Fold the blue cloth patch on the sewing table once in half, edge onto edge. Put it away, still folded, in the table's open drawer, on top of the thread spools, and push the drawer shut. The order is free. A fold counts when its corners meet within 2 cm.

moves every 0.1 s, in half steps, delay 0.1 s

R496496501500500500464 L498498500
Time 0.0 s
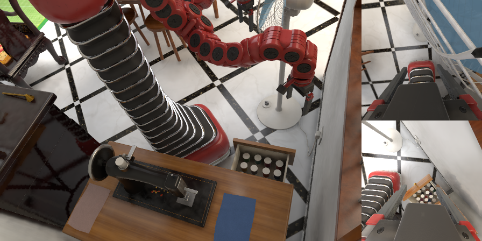C555 R548719392500600500543500410080e501656407 L517726524500600500542500409080e472663508

R493498496500502500500 L497498505
R484502485500504500500 L492500510
R475506473500508500500 L488502517
R465510465500510500500e471516472 L485504522
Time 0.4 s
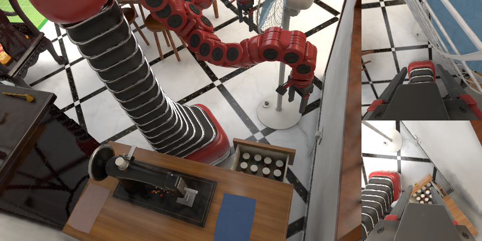C555 R546720390500600500541500409044e500657406 L517726526500600500542500409080e472664508

R454514456500512500500e462522464 L482506527
R448518447500514500500e457528459 L479508532
R442522440500516500500e455528460 L476510535
R441524434500518498500e454522462 L472510538
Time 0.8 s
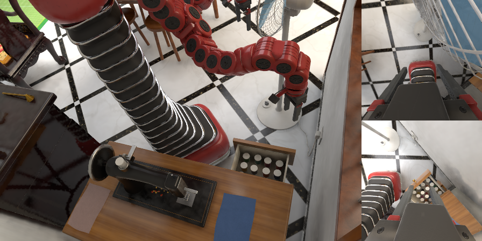C555 R539723382499600500534500406044e494660399 L514727530500600500542500409080e471665509

R438526431500520498500e454520464 L471512540
R434526426500520498500e454520464 L471512542
R432526424500520500500e459520467 L472514544
R433524422500520500500e464512472 L473512542
